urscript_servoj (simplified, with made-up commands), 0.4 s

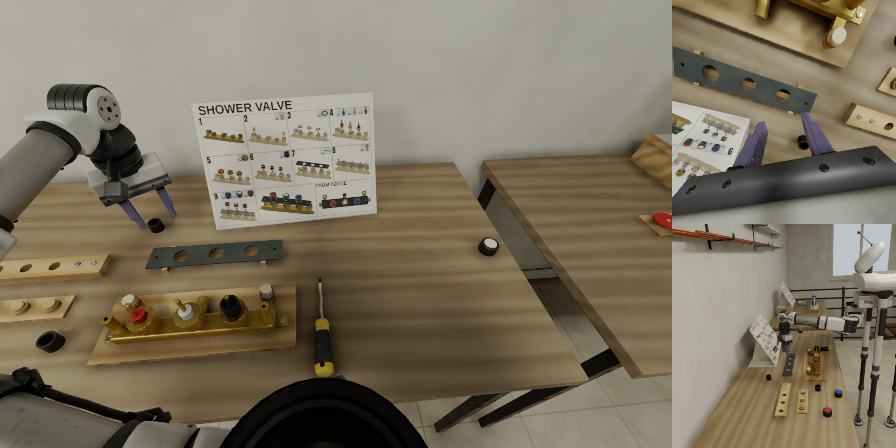R joints -79 99 83 88 81 98 139, 696 313 140, 0 -1 -100, -51 86 0, 48. Torso joints 588. Base. Head -6 47. Camera 249 -8 559, 68 -7 -73, -10 -100 0
servoj([-1.3831, 1.7324, 1.4420, 1.5363, 1.4066, 1.7063, 2.4333])
rq_move(144)
set_torso([0.588])
set_base([0.000, 0.000, 0.0000])
set_head([-0.0994, 0.8191])

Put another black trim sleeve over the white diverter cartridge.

servoj([-1.1419, 1.7191, 1.5136, 1.0388, 1.4746, 1.6947, 2.6166])
